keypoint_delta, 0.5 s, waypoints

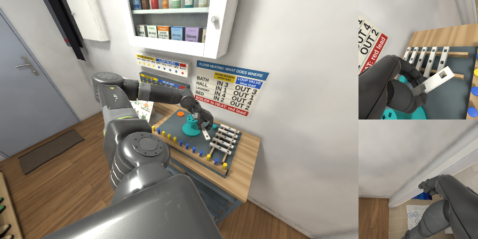R 573 28 -11, -1 100 0, 90 1 43, 96, tips 15 -12 123, 21 106 124, 4 106 125, -13 107 122, -28 104 102. L 136 471 471, -1 100 0, -98 -1 -19, 15, tips 15 -32 124, 23 -62 125, 6 -62 124, -10 -42 56, -22 -42 52. Base. Head 65 40. Camera 637, 0 65 76, 100 0 0

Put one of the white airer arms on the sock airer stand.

R500500500 L441499555518500515486499485t502485495i500508498m499506498r500500500l500500500 B500500500
